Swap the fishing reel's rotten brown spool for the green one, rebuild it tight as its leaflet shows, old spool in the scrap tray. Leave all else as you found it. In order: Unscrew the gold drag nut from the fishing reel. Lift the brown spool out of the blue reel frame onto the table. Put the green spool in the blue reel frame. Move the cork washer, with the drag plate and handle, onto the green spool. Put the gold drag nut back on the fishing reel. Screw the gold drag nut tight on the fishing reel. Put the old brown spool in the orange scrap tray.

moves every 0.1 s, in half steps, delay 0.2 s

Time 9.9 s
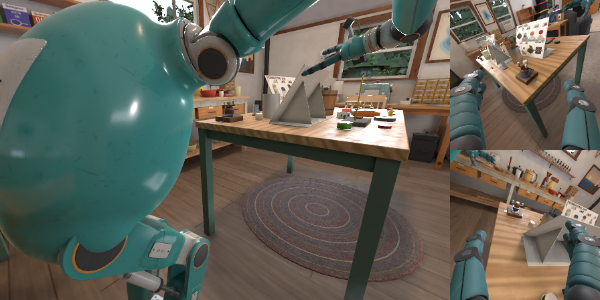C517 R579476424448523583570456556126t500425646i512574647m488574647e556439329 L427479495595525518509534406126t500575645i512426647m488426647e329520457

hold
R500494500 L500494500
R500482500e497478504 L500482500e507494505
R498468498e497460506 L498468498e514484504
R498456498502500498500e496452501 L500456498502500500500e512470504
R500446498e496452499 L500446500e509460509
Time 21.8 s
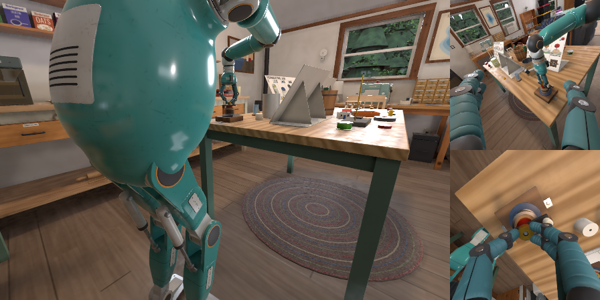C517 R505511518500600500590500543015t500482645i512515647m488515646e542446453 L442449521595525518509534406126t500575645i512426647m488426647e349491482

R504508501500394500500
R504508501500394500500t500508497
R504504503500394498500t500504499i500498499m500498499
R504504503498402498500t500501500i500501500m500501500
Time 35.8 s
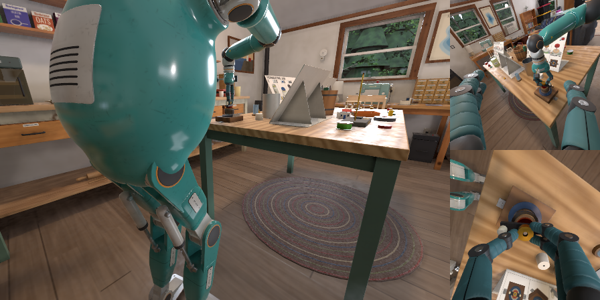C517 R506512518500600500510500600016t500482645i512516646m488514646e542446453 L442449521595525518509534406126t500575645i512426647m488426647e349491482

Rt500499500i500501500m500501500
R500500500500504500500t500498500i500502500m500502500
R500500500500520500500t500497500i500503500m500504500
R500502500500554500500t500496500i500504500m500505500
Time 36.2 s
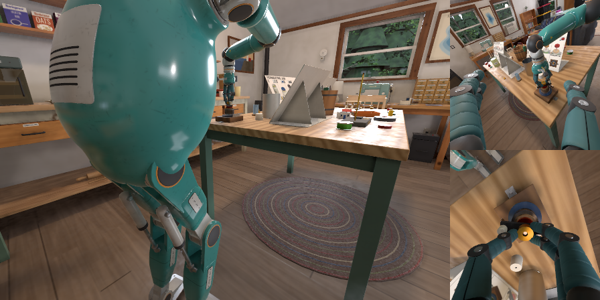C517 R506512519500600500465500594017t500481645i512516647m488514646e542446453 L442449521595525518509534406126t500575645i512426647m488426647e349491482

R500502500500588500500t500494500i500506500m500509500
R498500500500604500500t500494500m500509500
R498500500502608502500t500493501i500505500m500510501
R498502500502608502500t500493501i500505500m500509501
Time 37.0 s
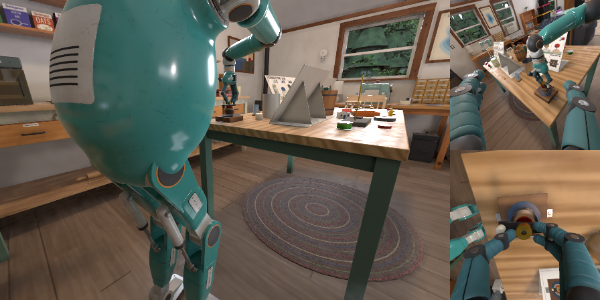C517 R507511518500600500576500565027t500477644i512522646m488521645e542446453 L442449521595525518509534406126t500575645i512426647m488426647e349491482

R500506502500608500500t500503500i500497500m500498501
R499506504500608500500t500507498i500494498m500495499
R499506504500608500500i500495499
R502504502502608502500t500505499m500497499
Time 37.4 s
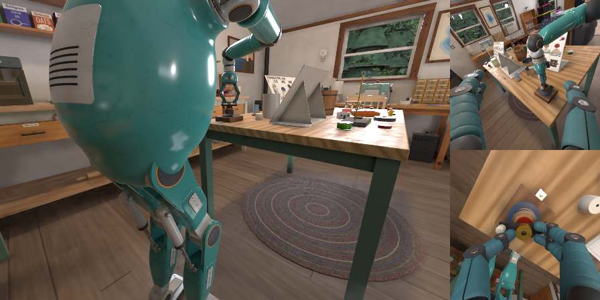C517 R506511518500600500599500488028t500477644i512522646m488522645e542446453 L442449521595525518509534406126t500575645i512426647m488426647e349491482

R502500500502608500500t500501501i500500501m500500501
R504500499500608500500t500500501i500501501m500501501
R502500500500608500500t500499501m500502501
R502502500500608500500t500499500i500502501m500502501
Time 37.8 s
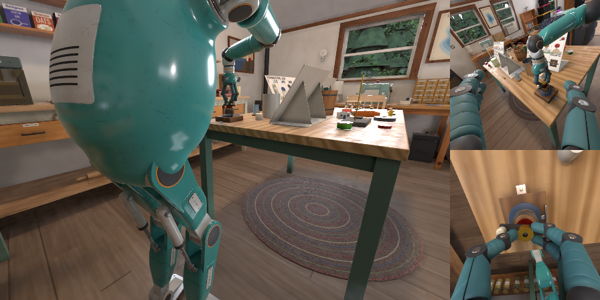C517 R506512519500600500559500419020t500480644i512518645m488518645e542446453 L442449521595525518509534406126t500575645i512426647m488426647e349491482

R502502500500608500500
R502502498502608502500t500498501i500502501m500502501
R502502498502608502500t500499500i500501500m500501500
R502502500500608500500
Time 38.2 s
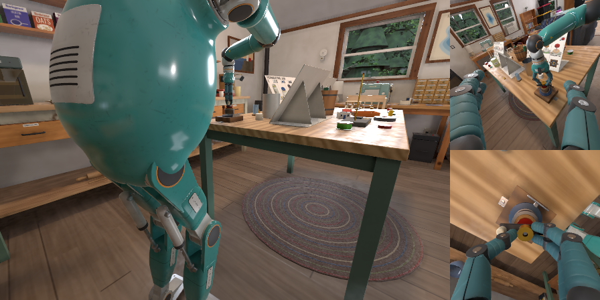C517 R506512519500600500480500402022t500480644i512519646m488519646e541446454 L442449521595525518509534406126t500575645i512426647m488426647e349491482

R502502500500608500500t500499500
R502502498500608500500
R502502498500608502500t500500501i500499500
R502502498500608502500t500504499i500497499m500497499
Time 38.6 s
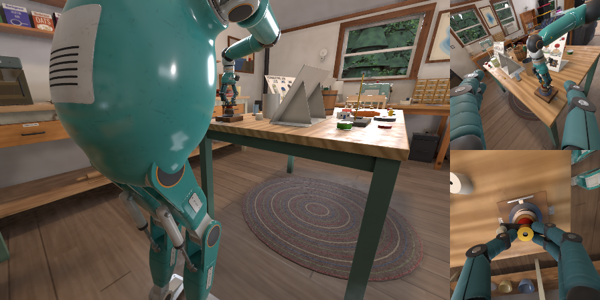C517 R506512519500600500415500448022t500480644i512519646m488519646e542447453 L442449521595525518509534406126t500575645i512426647m488426647e349491482

R500502500500602500500t500508497i500493498m500493498
R500502500500564500500t500510497i500492498m500491498
R500500500502522500500t500509497
Rt500505499i500496500m500496500
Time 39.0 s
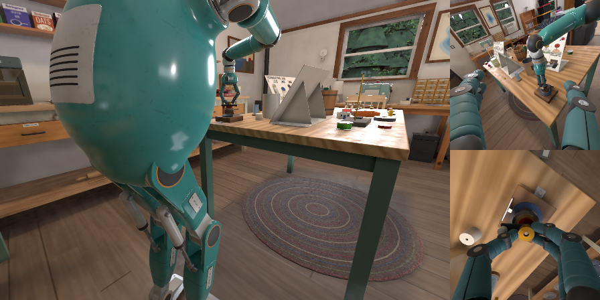C517 R506512519500600499403500525019t500482644i512517645m488518645e541447453 L442449521595525518509534406126t500575645i512426647m488426647e349491482

Ri500495499
Rm500496499
hold
hold
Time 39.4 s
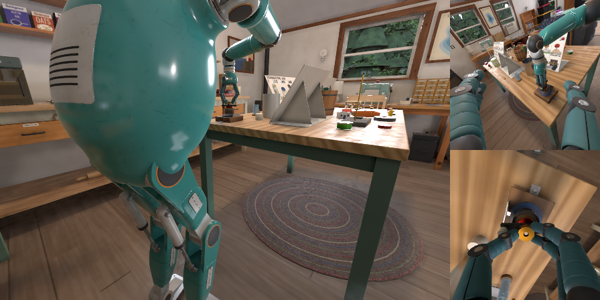C517 R506512518500600500406500535017t500482644i512517646m488517646e542447453 L442449521595525518509534406126t500575645i512426647m488426647e349491482

R500500500500456500500
R500500500498412500500
R500500500498400500500
R500500500500398498500
R500500500500398498500
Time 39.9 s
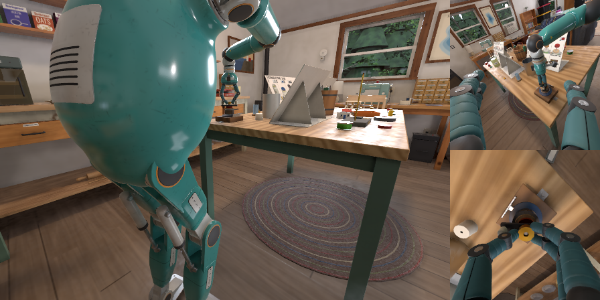C517 R506512519500600500401500484017t500482644i512517646m488516646e542447453 L442449521595525518509534406126t500575645i512426647m488426647e349491482

R500502498500400500500
R500502498498400500500t500506497
R500500498498398498500t500508497i500494498m500495498
R500500498500398498500t500509497m500494498
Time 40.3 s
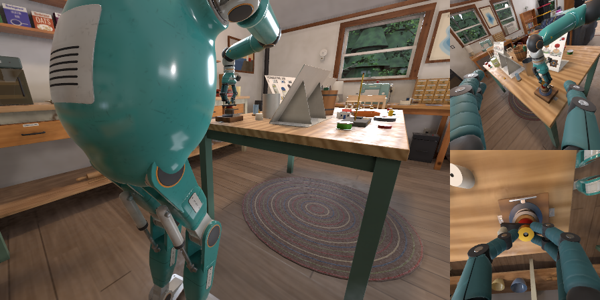C517 R506512519500600500433500426017t500482645i512516646m488516646e542447453 L442449521595525518509534406126t500575645i512426647m488426647e349491482

R502500498500398500500t500510497i500493498
R502500498498398500500t500511496i500492497m500493498
R502500498498398498500
R502500498500398498500
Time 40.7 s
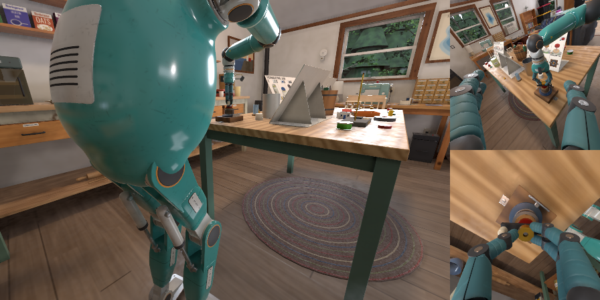C517 R506512519500600500505500400017t500482645i512516646m488516646e542446453 L442449521595525518509534406126t500575645i512426647m488426647e349491482

R504500499500398500500
R504502499500400500500
R504502499500400498500
R504500499498398498500
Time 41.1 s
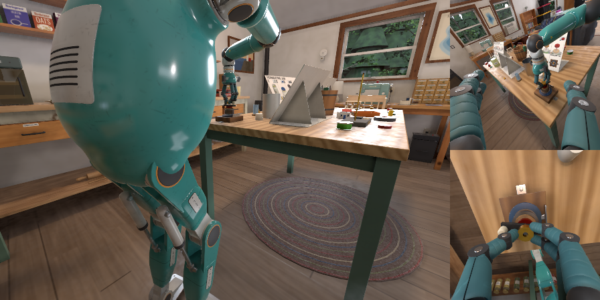C517 R506511519500600500573500432016t500482645i512515646m488515646e542446453 L442449521595525518509534406126t500575645i512426647m488426647e349491482

R504500501498398498500
R504500501500398500500
R504500501500400500500
R504500501500400498500
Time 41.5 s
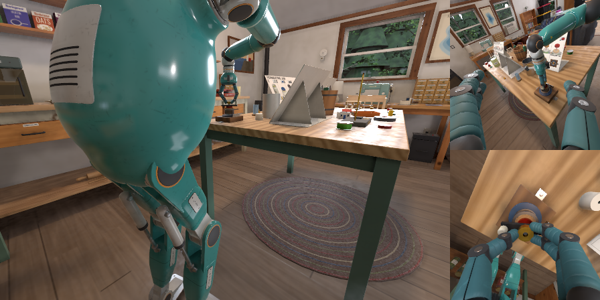C517 R506511518500600500599500513016t500482645i512515646m488515646e542446453 L442449521595525518509534406126t500575645i512426647m488426647e349491482

R504500501500400498500
R504500501498398500500
R504500501498398500500
R504500503500400498500
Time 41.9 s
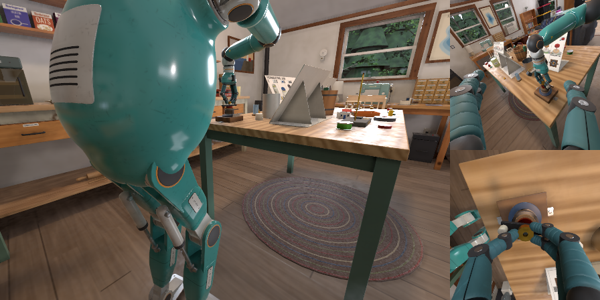C517 R506511518500600500570500572016t500482645i512515646m488515646e542446453 L442449521595525518509534406126t500575645i512426647m488426647e349491482

R504500503500400498500
R502500502500398500500
R502500502500406500500t500509497i500495498m500495498
R502500502500442500500t500503499i500498499m500498499
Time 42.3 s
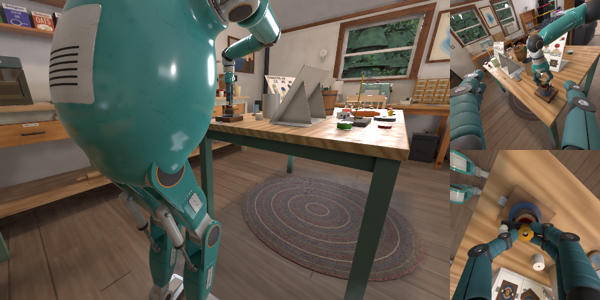C517 R506511518500600500499500600016t500482645i512515646m488515646e541446453 L442449521595525518509534406126t500575645i512426647m488426647e349491482

R502500500500482500500t500499500i500501500m500501500
R502500502500504500500t500498500i500502500m500502500
R502502502500518500500t500497500i500503500m500503500
R500502500500554500500t500497500i500503500m500504500
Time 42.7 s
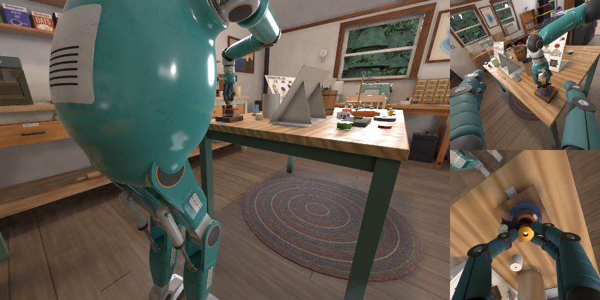C517 R506511518500600500465500594019t500481645i512517646m488516646e542446453 L442449521595525518509534406126t500575645i512426647m488426647e349491482

R500500500502590500500t500497500
R500500500502604500500
R498500500500608502500t500497500i500501500m500502500
R498500500500608502500t500498500
